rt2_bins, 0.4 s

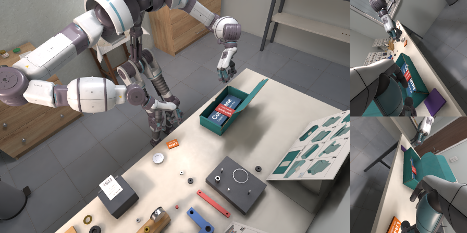R 476 -303 91, 37 -20 -91, 47 88 0, 37, tips 23 19 142, 23 98 144, 9 54 93. L 544 130 107, 46 1 -89, 0 100 1, 15, tips 24 -33 133, 26 -82 135, 9 -54 93. Base. Camera 945 -709 907, -47 44 -77, 76 64 -10

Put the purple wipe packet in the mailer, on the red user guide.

0 128 128 128 128 128 128 176 128 128 128 128 128 128 128 128 128 94 135 103 128 115 148 193 128 136 130 127 120 129 128 128 128 128 128 128
